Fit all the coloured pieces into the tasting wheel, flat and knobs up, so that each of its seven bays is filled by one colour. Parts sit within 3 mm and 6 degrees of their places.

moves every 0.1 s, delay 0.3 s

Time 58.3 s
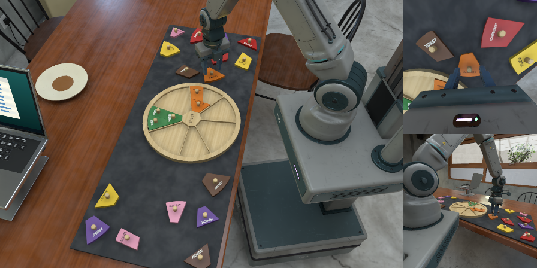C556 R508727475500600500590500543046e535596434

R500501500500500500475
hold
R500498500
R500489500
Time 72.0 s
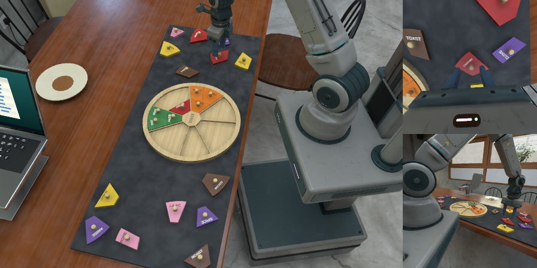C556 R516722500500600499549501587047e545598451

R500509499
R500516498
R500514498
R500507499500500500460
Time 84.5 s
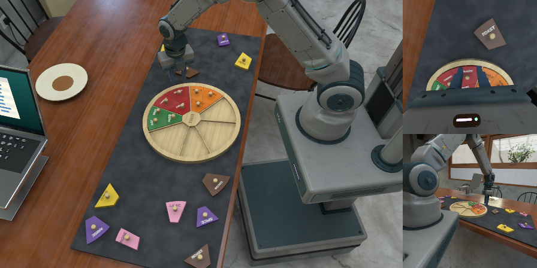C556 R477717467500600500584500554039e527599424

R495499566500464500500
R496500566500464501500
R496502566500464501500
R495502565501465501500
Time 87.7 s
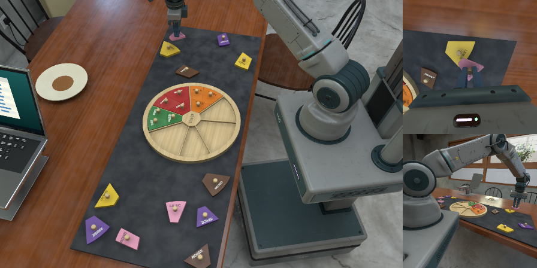C556 R476715512500600500517500599012e530616457

R508499440499533499500
R508499440499533499500
R508499440499533500500
R509500440500532500500
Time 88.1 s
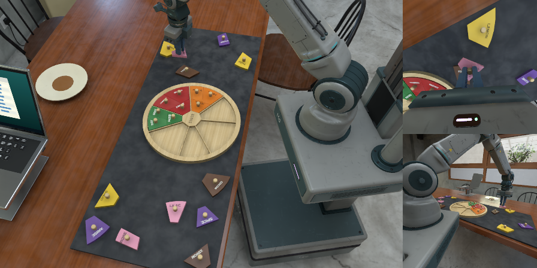C556 R479715485500600501562500578012e530602439

R509500441500532499500
R508500440499533499500
R507501440499533500500
R508501440500533500500
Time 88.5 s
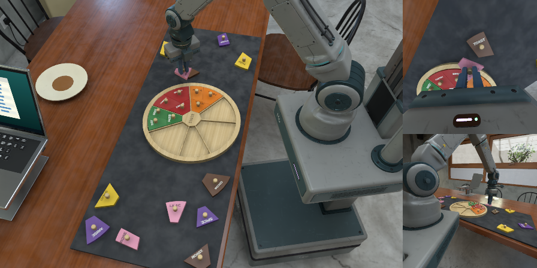C556 R483715459500600501592500539012e531594420

R508501440500533500500
R508502440500533500500
R508502442500532500500
R507503448500529500500
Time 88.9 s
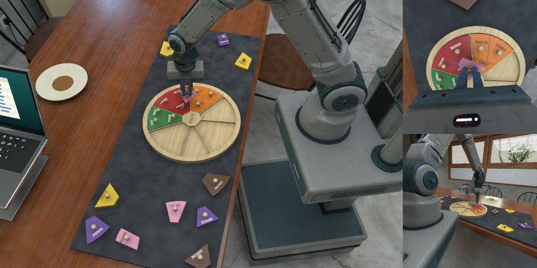C556 R487715433500600500600500490012e534589402

R506504456499524500500
R504506468499518500500
R503506480500511500500
R502504491500505500500
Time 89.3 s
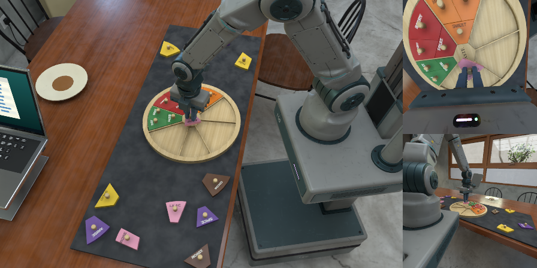C556 R490717410500600500586500449012e538588387

hold
R500500500
hold
R500501500
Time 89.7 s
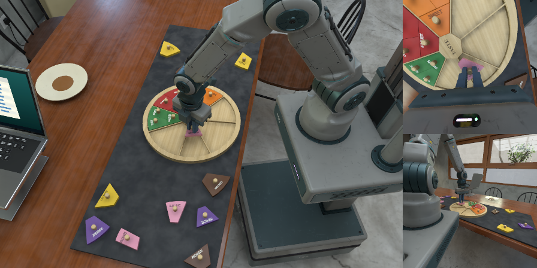C556 R491718405500600500580500440012e538589383

R500507500500501500500
R499514500
R499515500
R500512501
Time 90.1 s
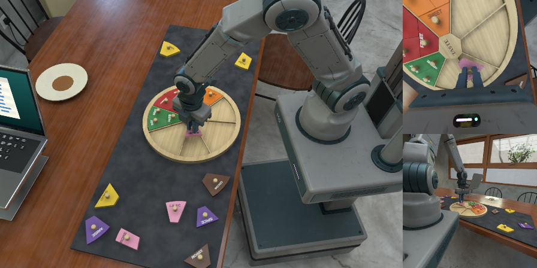C556 R491720405500600500580500440012e537590383

R500508503
R500506506
R500503505
R500501502
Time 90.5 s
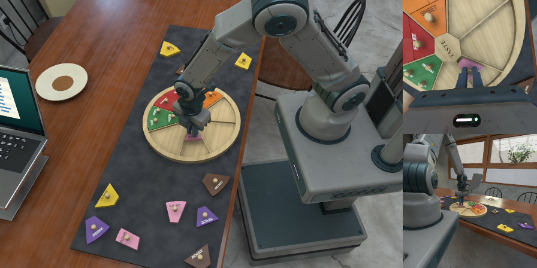C556 R491725405500600500580500440012e533593384

hold
R500501501500500500514
R500500501500500500512
hold
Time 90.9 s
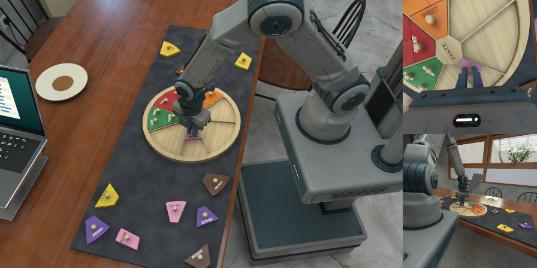C556 R491726406500600500580500440012e532593385

hold
R500498500
R500490500
R499481498
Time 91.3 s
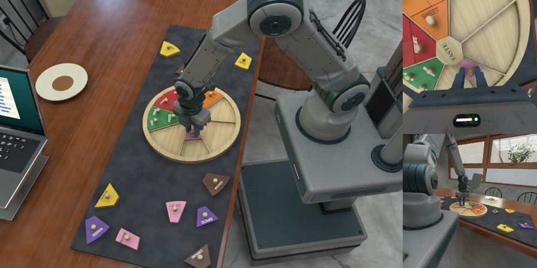C556 R491726407500600500580500440024e532593385

R496482492500497500500
R491488483500492500508
R484493471501487500500
R479494460500483500510
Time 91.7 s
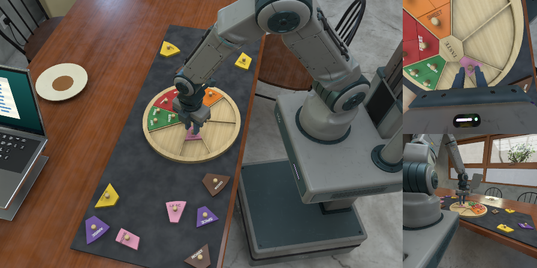C556 R490719404500600500582500442024e536590384

R475496451500480500500
R473497447500478500508
R473498444500477500500
R472499445500477500500
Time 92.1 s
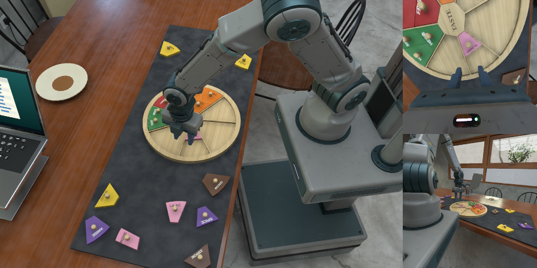C556 R481717389500600500593500462038e537592376

R472500446499477500500
R472501445499477500500
R472501445500477500500
R472502445500477500500
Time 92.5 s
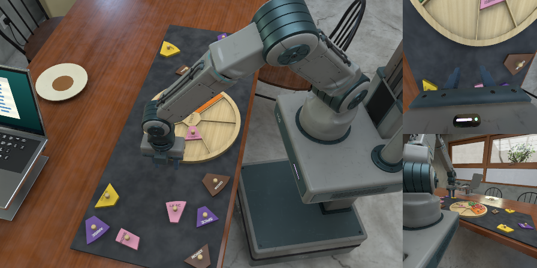C556 R469716365500600500600500497046e533598367

R473503445499477500500
R473503447499478500500
R475505452499480501500
R479508460499483501500
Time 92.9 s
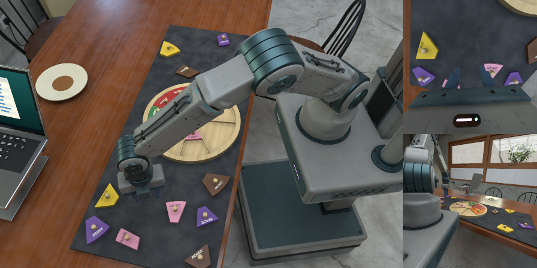C556 R457717340501600500595499531046e527610359

R486511472500488500500
R491513482500492500500
R496509491
R498503498
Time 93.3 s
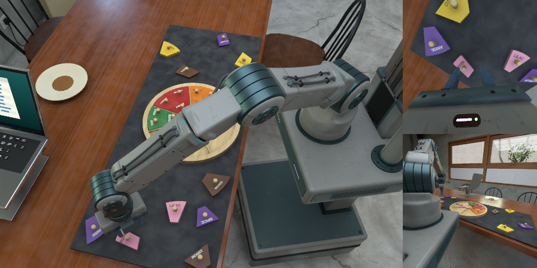C556 R448721322501600501583499555046e521623353

hold
hold
R499507502
R499513503
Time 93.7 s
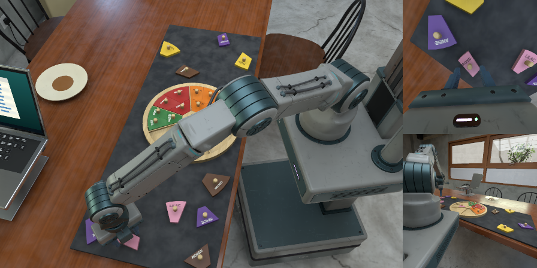C556 R447723321500600500582499557046e520626352

R499513502
R500508501500500500460
R500503500500500500460
R500500500500500500471
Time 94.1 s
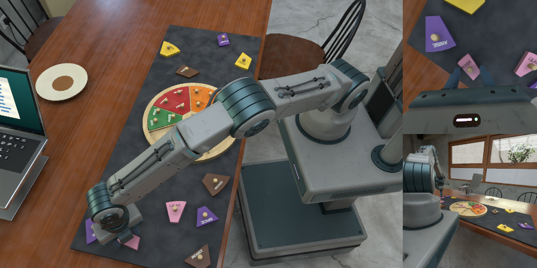C556 R447727321500600500582499557046e518628352

hold
R500498500
R500489500
R501480502500499500500
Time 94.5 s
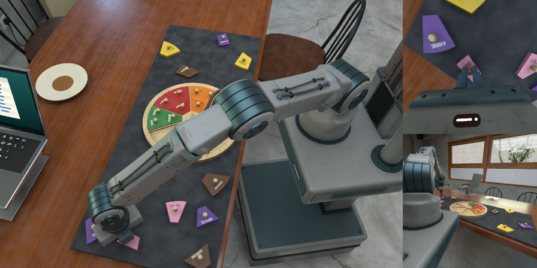C556 R447728321500600500582499557011e518629352

R505477508500494500500
R509479517500488500500
R516483528500480500500
R522487538500473500500
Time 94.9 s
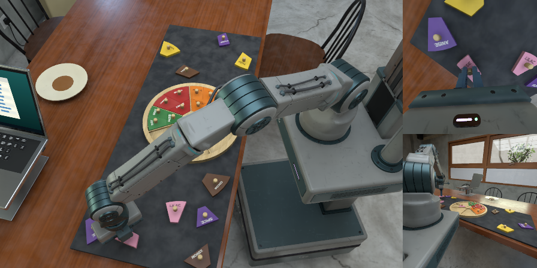C556 R448721323500600500580500560011e520624353

R527492546500467500500
R530496551500463500500
R531498553500462499500
R530498552501462499500
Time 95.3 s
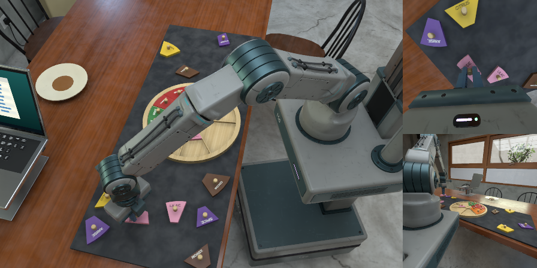C556 R457715338499600500551500586011e525608364

R530499552501462500500
R531500552500462500500
R531501553500462499500
R529502552500463499500
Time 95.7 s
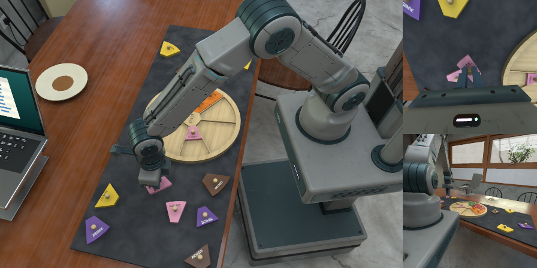C556 R470715361499600500496500600011e530596381

R526503546500467500500
R523505539500472500500
R517506527501479500500
R510506517501487500500
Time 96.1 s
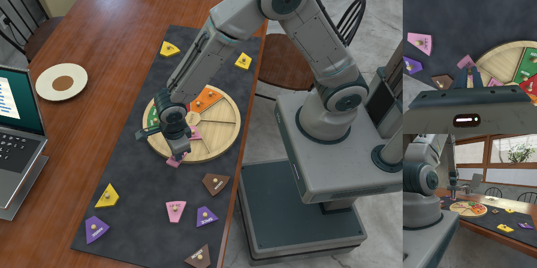C556 R482716383500600499444500583011e535589397

R504504508500494500500
R501502503500498500500
hold
hold
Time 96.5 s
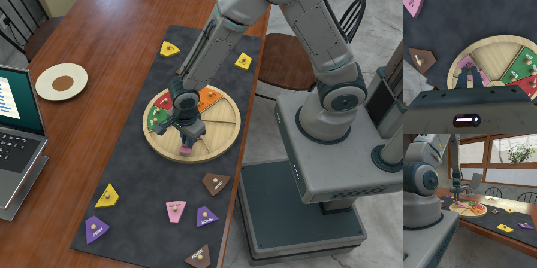C556 R487718392500600500427500569011e536588403

R500506501494500499500
R500512502489500499500
R500513503491500499500
R500510501
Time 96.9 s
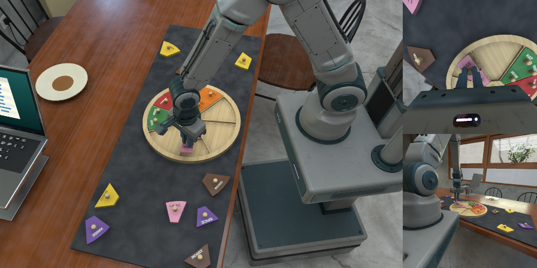C556 R488719392500600497427502568011e535589405

R500507501
R499504504501500501500
R498505503506500501500
R498506499511500501500
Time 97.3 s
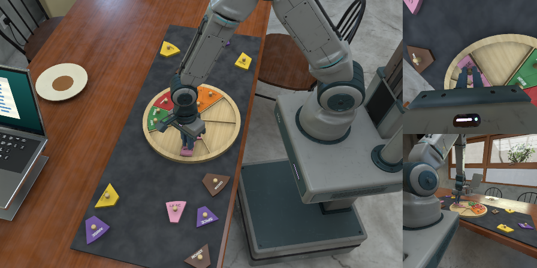C556 R487724393501599489427508568011e532592412

R498505499509500501500
R499501500503500500515
R500500501500500500513
hold
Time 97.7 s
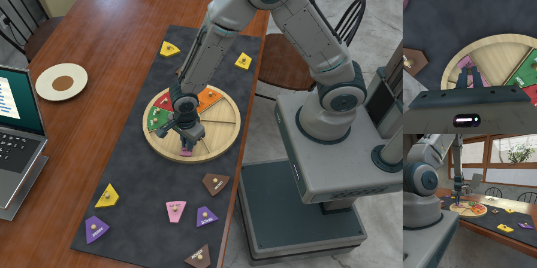C556 R487726393500600500427500568011e530592403

hold
R500498500
R500489500
R500480498
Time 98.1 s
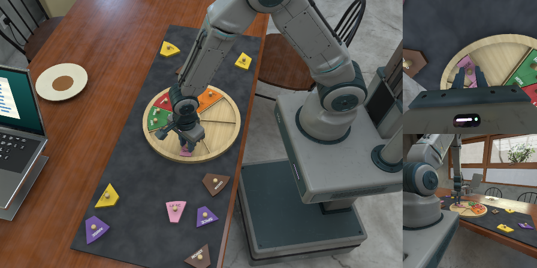C556 R487726393500600500427500568024e530592403

R499482492500497500500
R497488482500492500507
R495493469500487500500
R494494458500483500514
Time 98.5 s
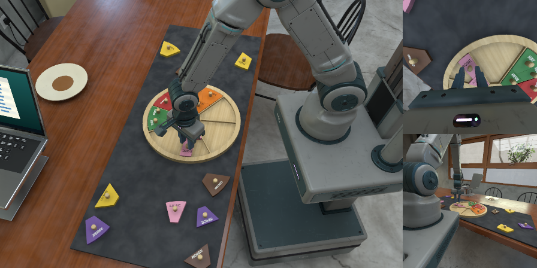C556 R487720392500600500426500567024e535589403

R492496449500479500500
R491498445500477500508
R492500443500477500500
R492502444500477500500
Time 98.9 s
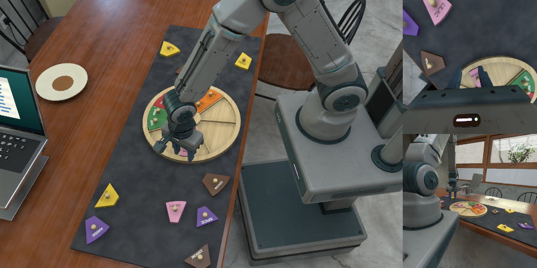C556 R484717375500600500411500546038e534590396

R492505449499479500500
R494508457499482500500
R496511470500487500500
R497512481500492501500
